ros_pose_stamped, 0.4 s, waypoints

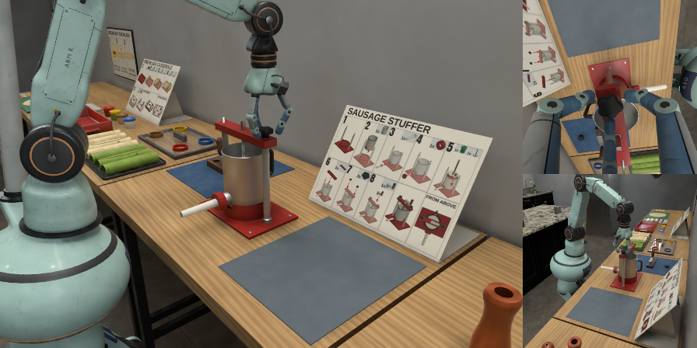R 411 -155 268, -1 0 -100, -75 66 0, 49, tips 0 -33 147, 28 16 147, -28 16 147. Base. Camera -196 -913 566, 57 72 -40, 78 -62 -3
pose: {position: {x: 0.4107, y: -0.1549, z: 0.2681}, orientation: {x: 0.413, y: -0.911, z: -0.002, w: 0.002}}
gripper: {position: 0.0490}
thumb: {thumb_x: 0.0000, thumb_y: -0.0329, thumb_z: 0.1469}
index: {index_x: 0.0281, index_y: 0.0158, index_z: 0.1467}
middle: {middle_x: -0.0280, middle_y: 0.0162, middle_z: 0.1465}
base: {forward: 0.0000, left: 0.0000, turn_left: 0.000}

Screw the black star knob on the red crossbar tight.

pose: {position: {x: 0.4107, y: -0.1550, z: 0.2676}, orientation: {x: 0.425, y: -0.905, z: -0.002, w: 0.002}}
gripper: {position: 0.0385}
thumb: {thumb_x: 0.0000, thumb_y: -0.0269, thumb_z: 0.1469}
index: {index_x: 0.0231, index_y: 0.0138, index_z: 0.1467}
middle: {middle_x: -0.0210, middle_y: 0.0122, middle_z: 0.1465}
base: {forward: 0.0000, left: 0.0001, turn_left: 0.000}
